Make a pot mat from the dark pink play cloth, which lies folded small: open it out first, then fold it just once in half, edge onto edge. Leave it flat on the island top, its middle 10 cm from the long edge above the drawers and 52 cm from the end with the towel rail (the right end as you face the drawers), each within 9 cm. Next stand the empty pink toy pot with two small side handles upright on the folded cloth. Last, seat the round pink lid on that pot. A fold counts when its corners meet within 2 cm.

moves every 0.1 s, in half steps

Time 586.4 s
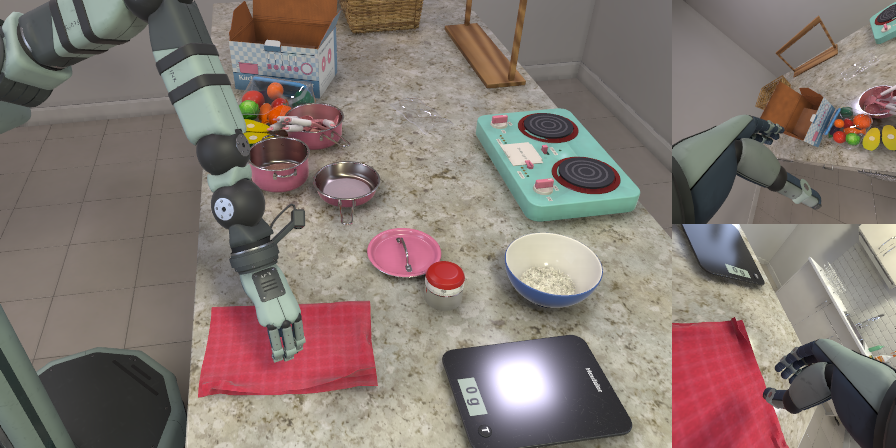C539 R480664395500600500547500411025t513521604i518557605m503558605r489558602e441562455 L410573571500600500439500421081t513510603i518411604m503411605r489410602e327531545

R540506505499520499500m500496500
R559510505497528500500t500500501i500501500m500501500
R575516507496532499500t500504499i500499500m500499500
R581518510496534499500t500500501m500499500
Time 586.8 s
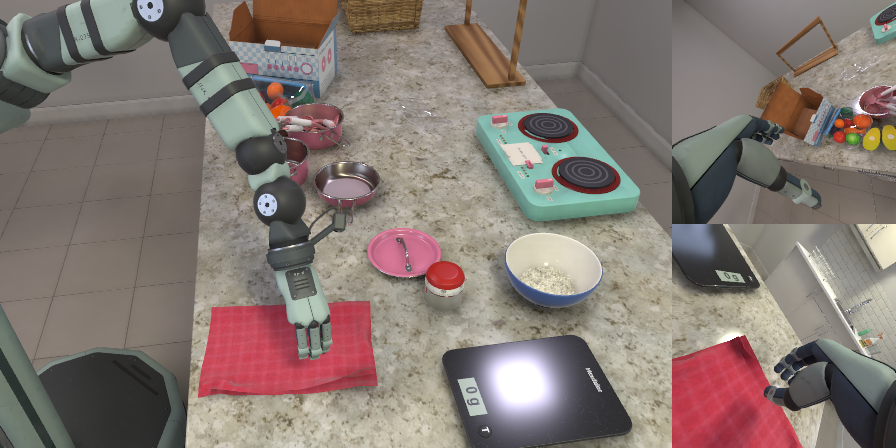C539 R492667397500600498530498404020t513523604i518556605m503556605r489554602e444570455 L410573571500600500439500421081t513510603i518411604m503411605r489410602e327531545

R578522510494534497500t500502500i500499500m500499500
R568526508493530499500t500505499i500498500m500499500
R548524503496520499500t500501500i500499500
R530516501499512499500
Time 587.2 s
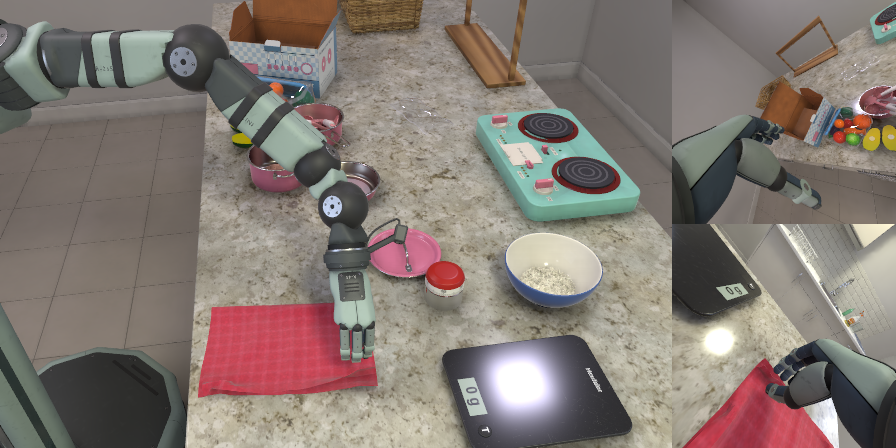C539 R507672399500600495509495401014t513527604i518553605m503554605r489554602e449589456 L410573571500600500439500421081t513510603i518411604m503411605r489410602e327531545

R513506501
R501500501499502499500
hold
hold
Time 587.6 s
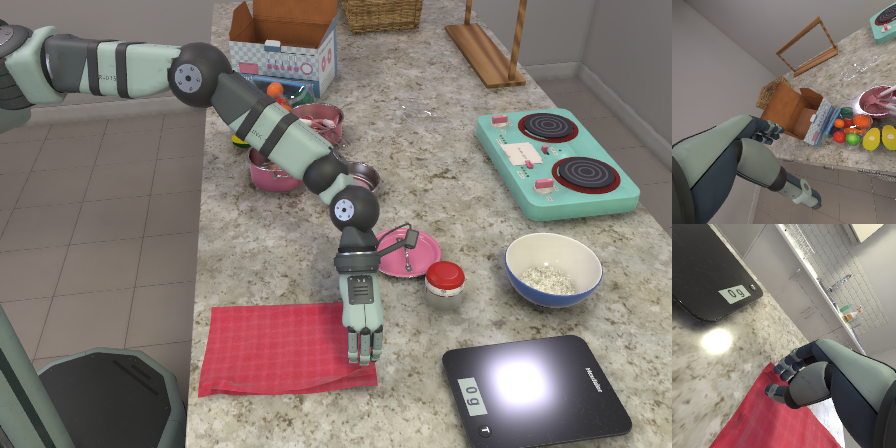C539 R509674399500600494506494400016t513525605i518553605m503554605r489554602e449594457 L410573571500600500439500421081t513510603i518411604m503411605r489410602e326530545

hold
hold
hold
R493496501
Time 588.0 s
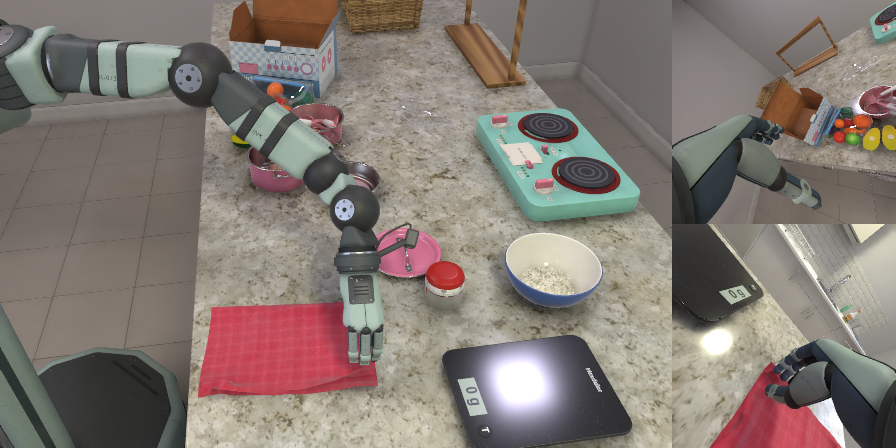C539 R509674399501600494506494400016t513525605i518553605m503554605r489554602e449594457 L410573571500600500439500421081t513510603i518411604m503411605r489410602e327531545

hold
hold
hold
hold
R496506501
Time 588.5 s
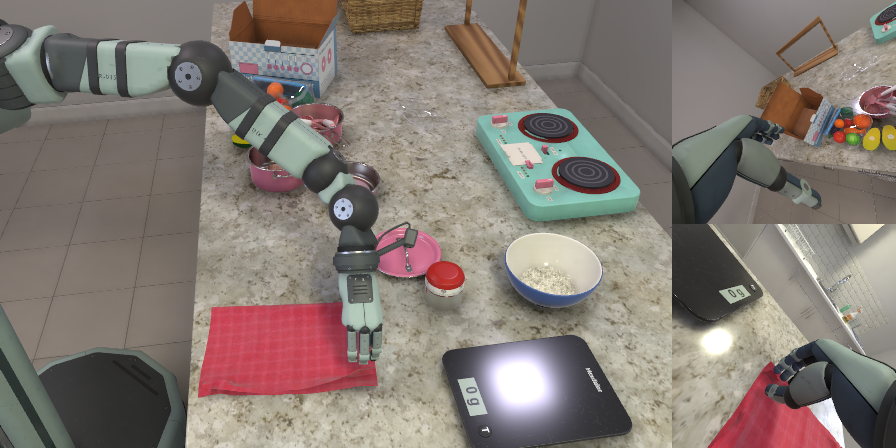C539 R508673399501600494506494400016t513525605i518553605m503554605r489554602e449593457 L410573571500600500439500421081t513510603i518411604m503411605r489410602e327531545

R493514501
R490524501
R490530504
R492526503
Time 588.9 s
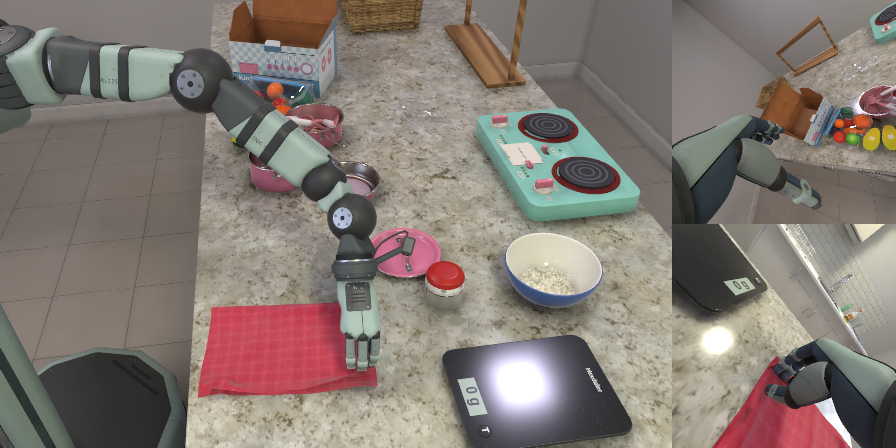C539 R508679400500600494506494400016t513525605i518553605m503554605r489554602e449597457 L410573571500600500439500421081t513510603i518411604m503411605r489410602e327531545

R493516501
R496508501503498500500
hold
R494502500500500500500t500499500
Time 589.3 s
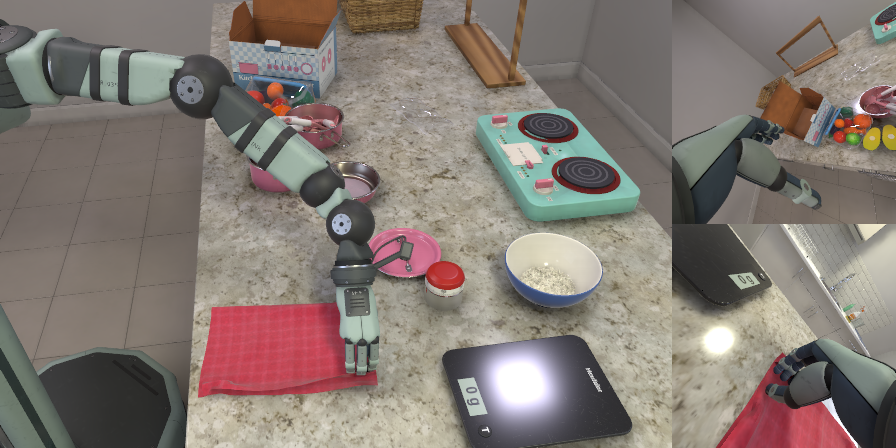C539 R507681400501600495507495400014t513526604i518553605m503554605r489554602e449598457 L410573571500600500439500421081t513510603i518411604m503411605r489410602e327531545

Rt500498500
hold
Rt500498500
R494500500
Rt500498501
hold
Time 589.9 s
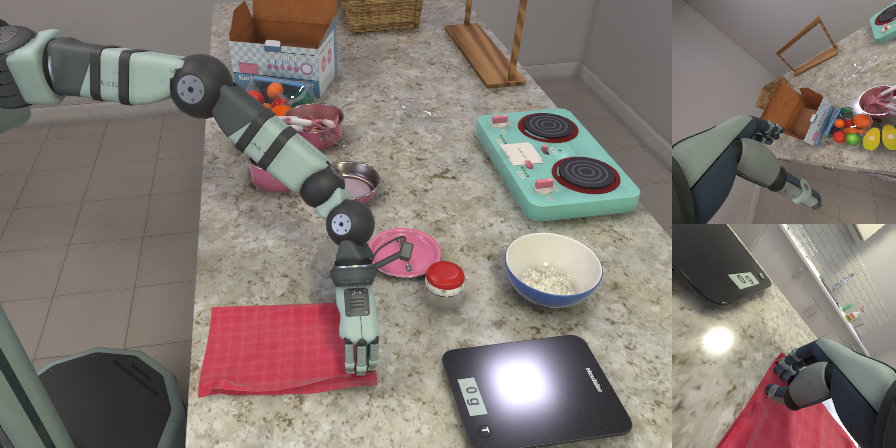C539 R507681400501600495507495400015t513526604i518553605m503554605r489554602e449598457 L410573571500600500439500421081t513510603i518411604m503411605r489410602e327531545

Rt500501500i500499500r500498500
Rt501506498i500496499m500498499r500494500
Rt501508498i499495499
Rt500505499i500497499m500498500
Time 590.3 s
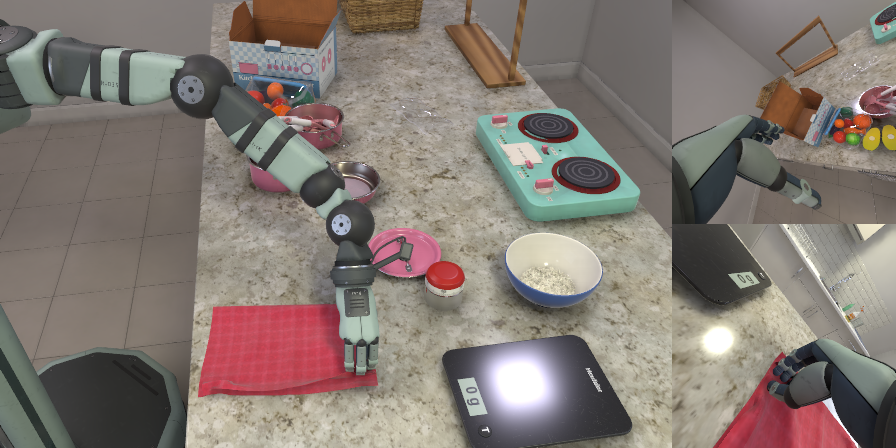C539 R507681400501600495507495400007t513531603i517549604m503552604r489549602e449598457 L410573571500600500439500421081t513510603i518411604m503411605r489410602e327531545

Ri500499500
R496496499t500496501i500504501m500503501r500504501
R496496496501500501500t499487502i500512502m500510501r500513501
R496498493t499481502i500516501m500514501r500516500
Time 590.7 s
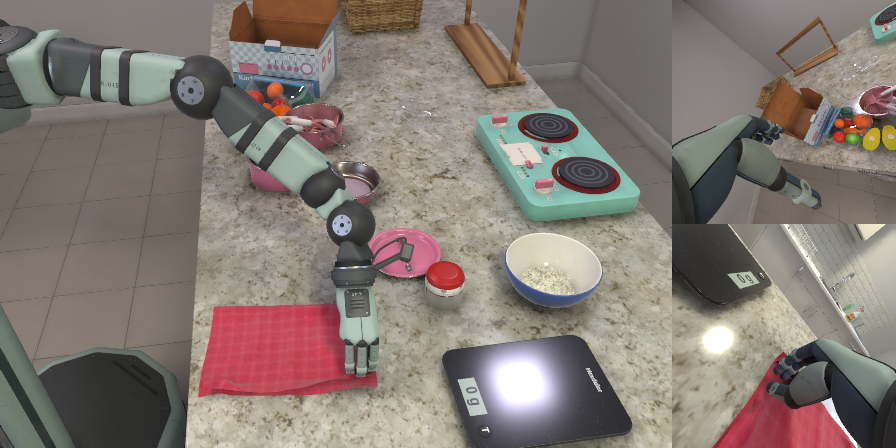C539 R507681400500600495507495400017t513527604i518556606m503557605r489556603e449598457 L410573571500600500439500421081t513510603i518411604m503411605r489410602e327531545

R496498493t499482501i500514500m500512500r500511500
R494500494501500499500t500484500i500511499r500508500
R496500496t500487500i500504500
R496500496501500501500t500490500i500501500r500503500
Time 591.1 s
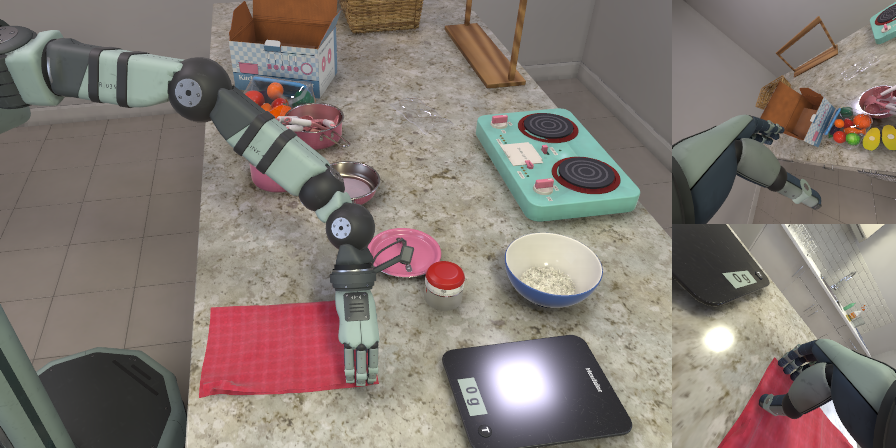C539 R507681398500600496507496400045t512510604i518568605m503567605r489566603e448599455 L410573571500600500439500421081t513510603i518411604m503411605r489410602e327531545

R497500494501500501500t500493500i500499500
R494500494
R496500496t501500500r500499500
Rt501509500i500497500m500498500r500496500
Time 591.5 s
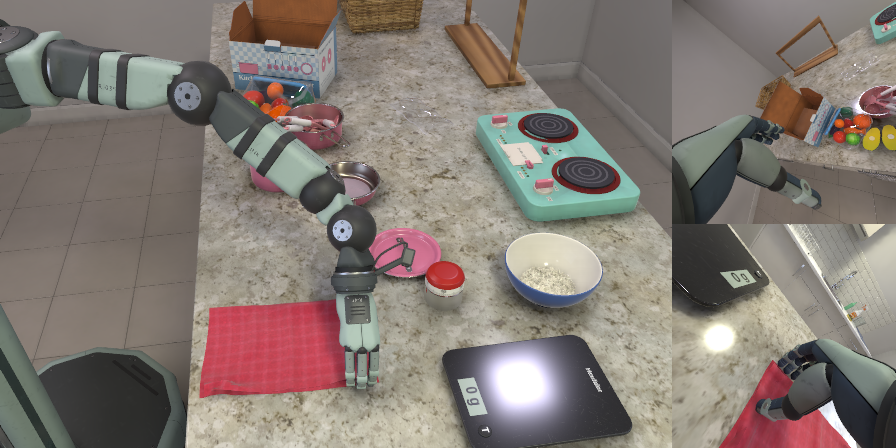C539 R507681397499600497506497400049t513506604i518567605m503567605r489566602e448599454 L410573571500600500439500421081t513510603i518411604m503411605r489410602e327531545

R496498499t501514500i500495500m500497500r500495500
Rt501516499i500494499
R494500500500500500500t500512499i500495500m500497500r500496500
Rt500506500m500496500r500495500
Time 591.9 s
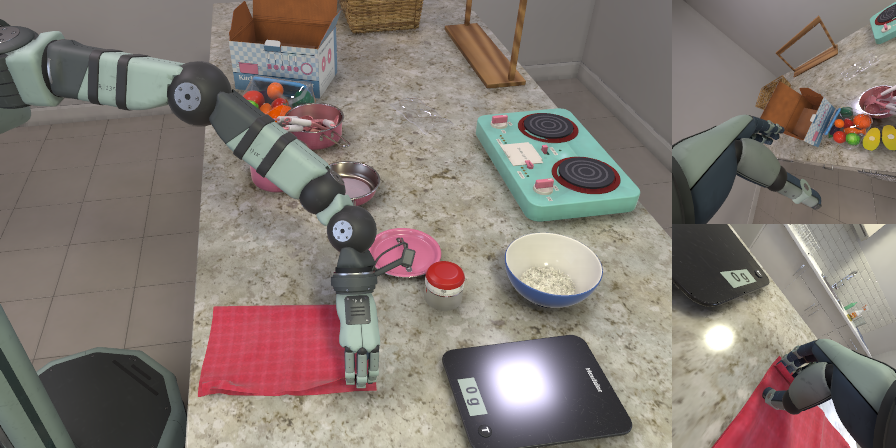C539 R507681397499600497506497400029t513521603i518561605m503563605r489561603e448600454 L410573571500600500439500421081t513510603i518411604m503411605r489410602e327531545

Rt500503500i500497500m500496500r500495500
Rt500501500m500496500r500495500
Ri500498500r500496500
R497498500t499499500m500498500
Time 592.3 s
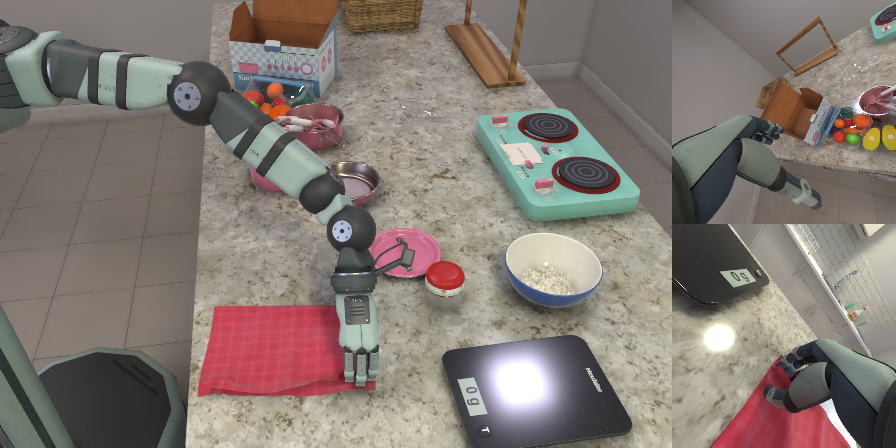C539 R507681397499600497506497400024t513522604i518558605m503559605r489556603e448599454 L410573571500600500439500421081t513510603i518411604m503411605r489410602e327531545

Rr500498500
Rt500498501r500498500
R494490500501500499500
R496484499
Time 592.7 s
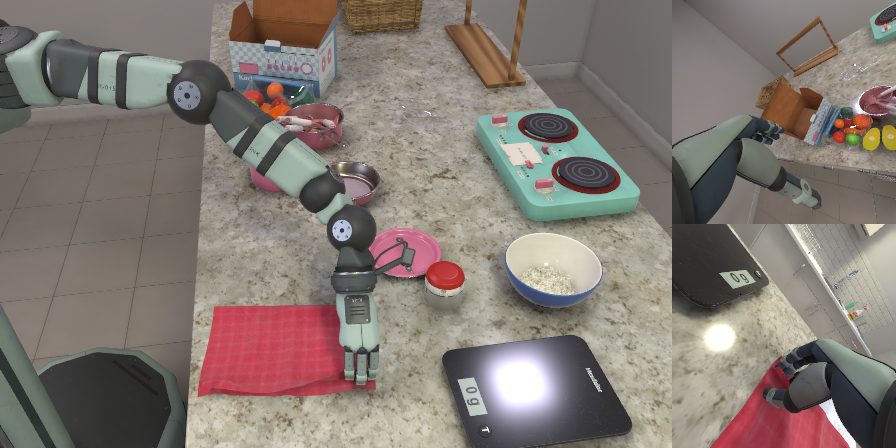C539 R507680397500600498506498400025t513521604i518558605m503558605r489553603e448599454 L410573571500600500439500421081t513510603i518411604m503411605r489410602e327531545

R496472499504500499500m500499500
R496462501510500499500t500497500i500503500m500503500r500508500
R493464513511500500500t500494500i500507500m500507500r500509500
R492476523511500500500t500492500i500508500m500509500r500513500
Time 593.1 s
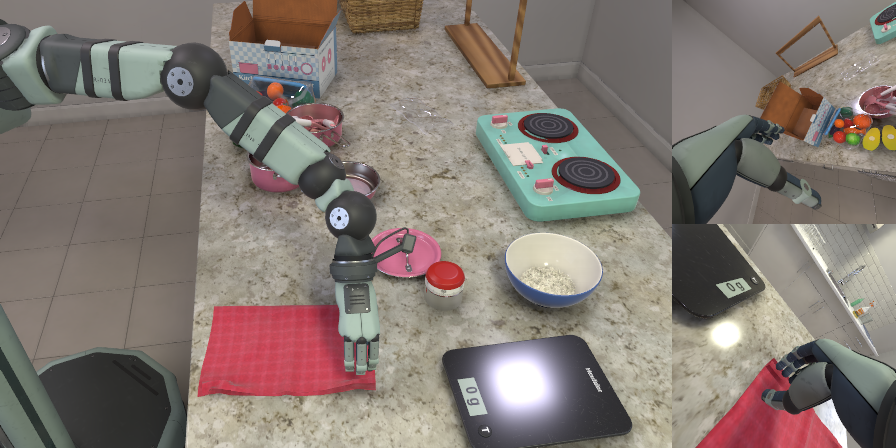C539 R507674398500600504506504400033t513517604i518562605m503562605r489560603e448592452 L410573571500600500439500421081t513510603i518411604m503411605r489410602e327531545

R493488527508500500500m500506500r500507500
R494494523r500505500
R497498514503500500500
R497498506
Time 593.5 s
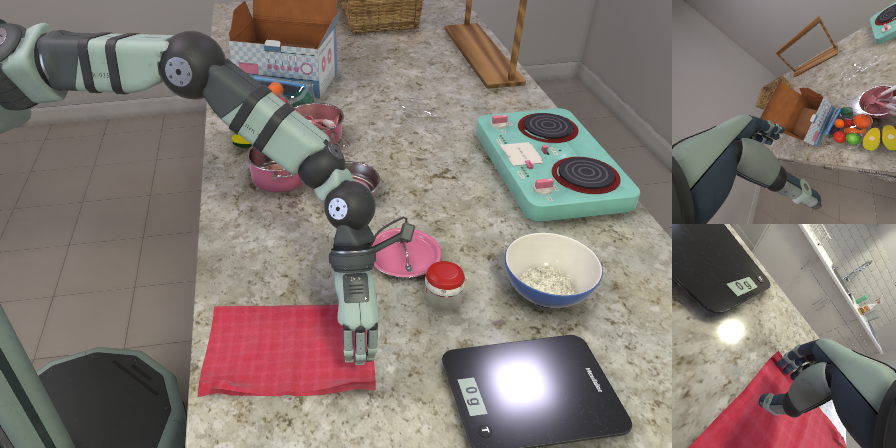C539 R507673403500600507506507400042t513512604i518566605m503566605r489566603e448588453 L410573571500600500439500421081t513510603i518411604m503411605r489410602e327531545

R494498500500500500500
hold
hold
R497504492
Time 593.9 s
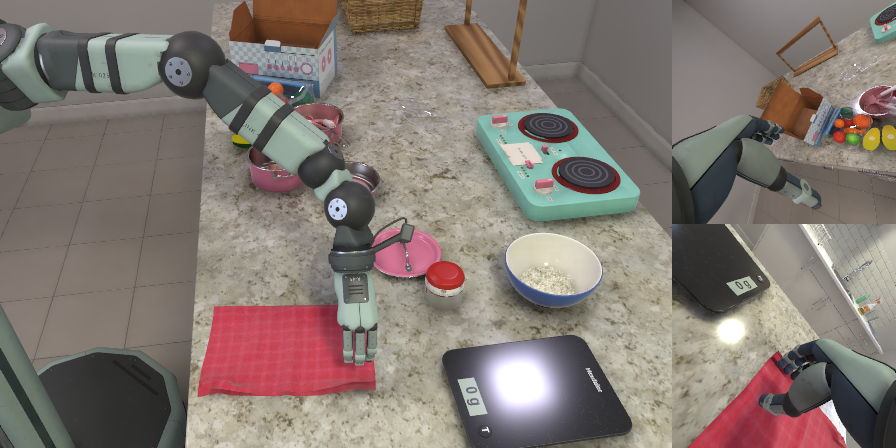C539 R507673402500600507506507400042t513512604i518566605m503566605r489567603e448588453 L410573571500600500439500421081t513510603i518411604m503411605r489410602e327531545

R499512484497500500500
R500522477
R501530476497500500500
R498526479
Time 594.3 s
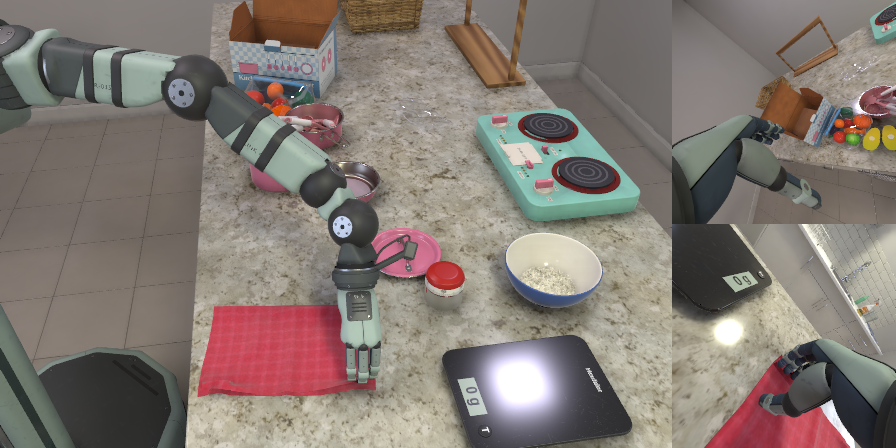C539 R508679398499600505506505400042t513512604i518566605m503566605r489567603e448596451 L410573571500600500439500421081t513510603i518411604m503411605r489410602e327531545

R497518489
R496508499
R493504501
R493502501i500502501
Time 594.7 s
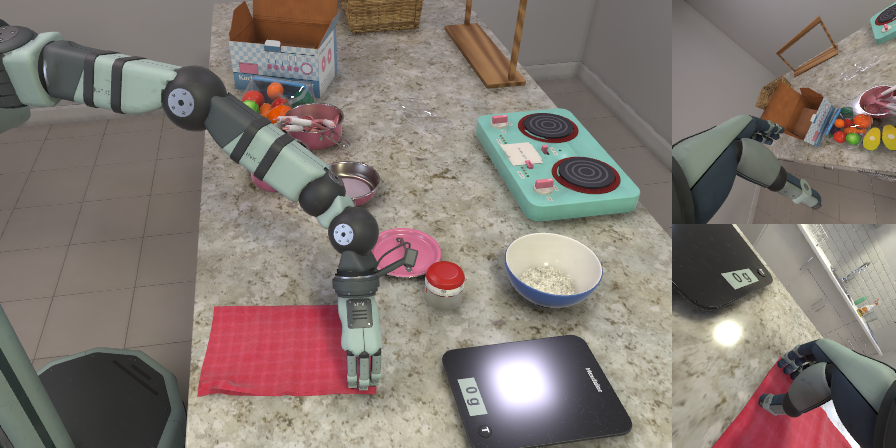C539 R508681397500600504506504400041t513512604i518566605m503566605r489567603e447600451 L410573571500600500439500421081t513510603i518411604m503411605r489410602e327530545

hold
R494500500m500501501
hold
R494502500i500502500
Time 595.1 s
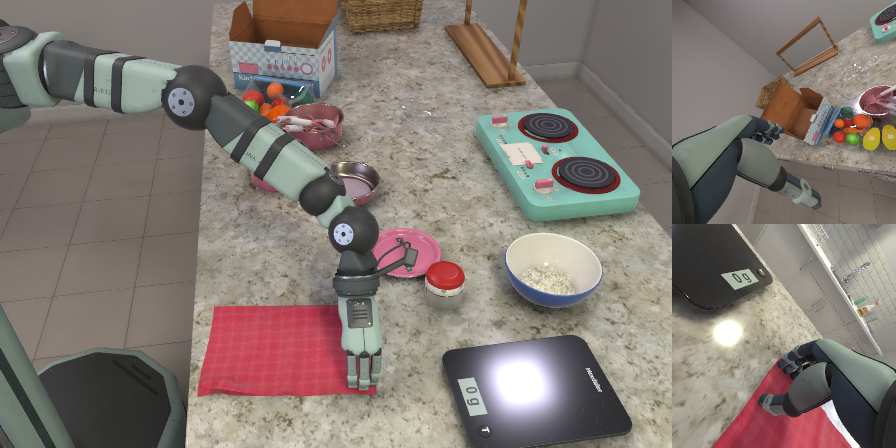C539 R508680397500600504506505400041t513512604i517566606m503566605r489567603e447599451 L410573571500600500439500421081t513510603i518411604m503411605r489410602e327531545

hold
Ri500503500
hold
R497498500500500500500m500502500
R496494501
R492488503500498500500
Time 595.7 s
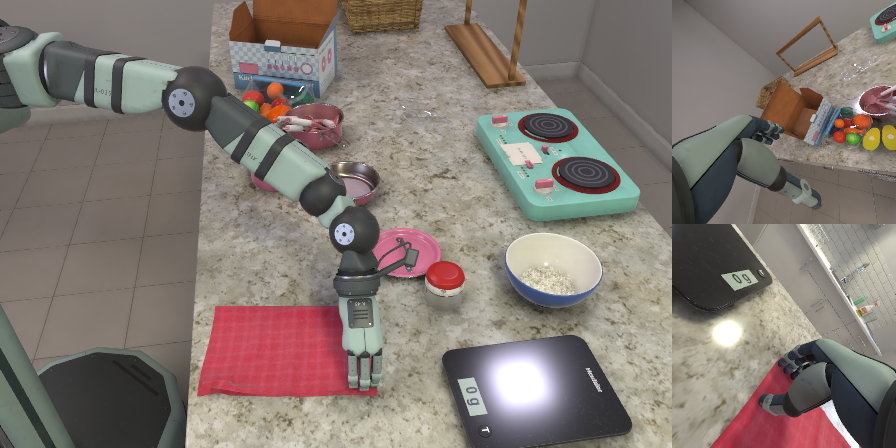C539 R508680397500600504506504400043t513512604i517568605m503567605r489567603e447599451 L410573571500600500439500421081t513510603i518411604m503411605r489410602e327531545

R486476506500494500500
R480466511500488500500i500499500m500499500
R473464516499480499500
R465468519496472499500
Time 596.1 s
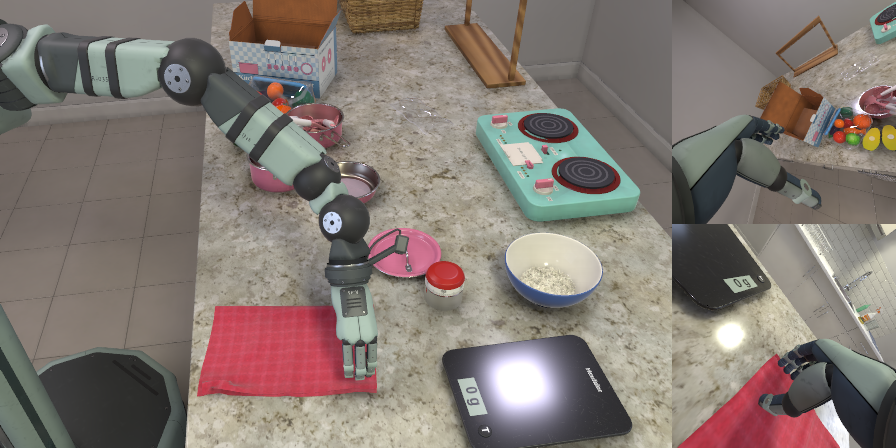C539 R506676398499600504513504401043t513512604i517568606m503567605r489567603e447587451 L410573571500600500439500421081t513510603i518411604m503411605r489410602e326531545

R463474517496470499500i500499500
R466478517497472500500
R473484513499478499500
R482488507500486500500
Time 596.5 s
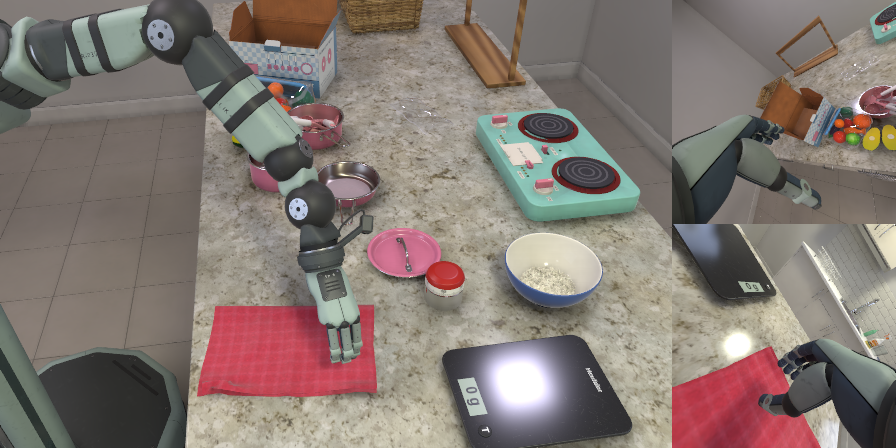C539 R499671402500600501534501406043t513512604i517567606m503567605r489567603e445574453 L410573571500600500439500421081t513510603i518411604m503411605r489410602e327531545

R489494503500492500500
R494496503
hold
hold
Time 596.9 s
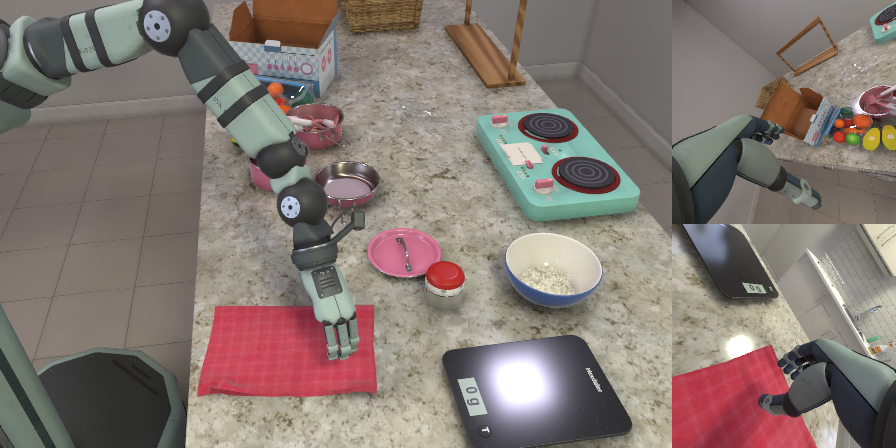C539 R498670402500600501537501407043t513512604i517567606m503567605r489567603e445572453 L410573571500600500439500421081t513510603i518411604m503411605r489410602e327531545

R494498503500498500500t500499500i500501500m500501500r500501500
R490496504500492500500t500496500i500504500m500504500r500505500
R484496510500482500500t500492500i500508500m500508500r500508500
R479494516500474500500t500489500i500510500m500510500r500511500
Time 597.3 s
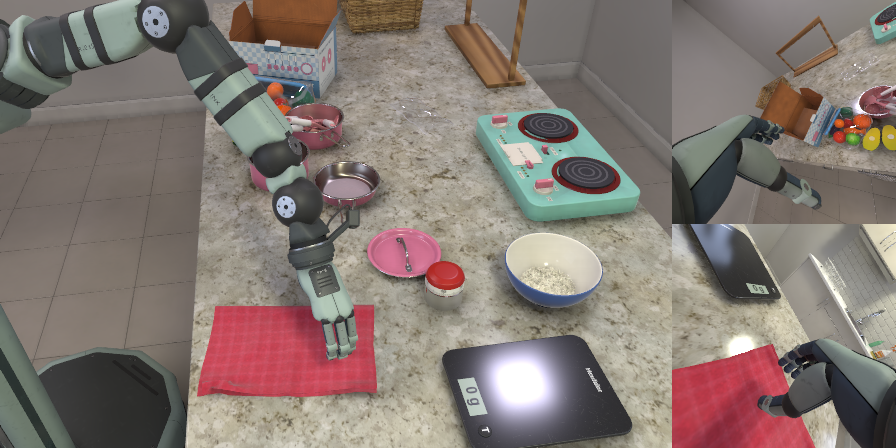C539 R497670403500600501543501410049t513509605i517571606m503570605r489571603e444571453 L410573571500600500439500421081t513510603i518411604m503411605r489410602e327531545

R476494518500470500500t500489500i500510500m500510500r500510499
R473494519500466500500
R472494520500464500500
R470494521500464500500t500499500
